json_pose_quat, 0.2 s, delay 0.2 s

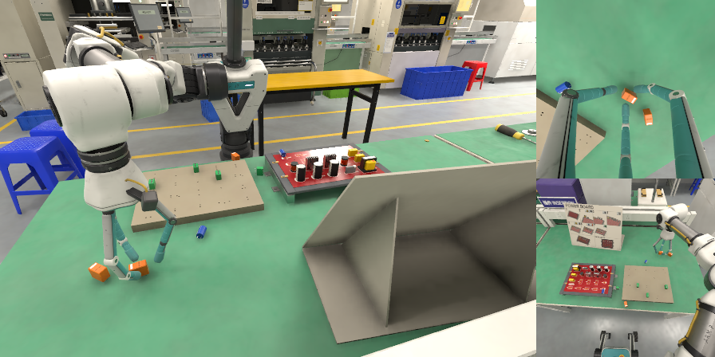R 800 -332 13, 0 -1 -100, 15 -99 1, 36, tips 0 -25 199, 21 12 199, -21 12 199. Base. Camera 1189 -218 398, -81 26 -53, 30 95 0
{"arm": {"position": [0.800, -0.332, 0.013], "rotation": [0.003, 0.997, 0.076, -0.001], "gripper": 0.036, "thumb": [0.000, -0.025, 0.199], "index": [0.021, 0.012, 0.199], "middle": [-0.021, 0.012, 0.199]}, "base": [0.000, 0.000, 0.000]}

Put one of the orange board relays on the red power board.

{"arm": {"position": [0.801, -0.331, 0.010], "gripper": 0.025, "thumb": [0.000, -0.017, 0.199], "index": [0.013, 0.008, 0.199], "middle": [-0.014, 0.008, 0.199]}}
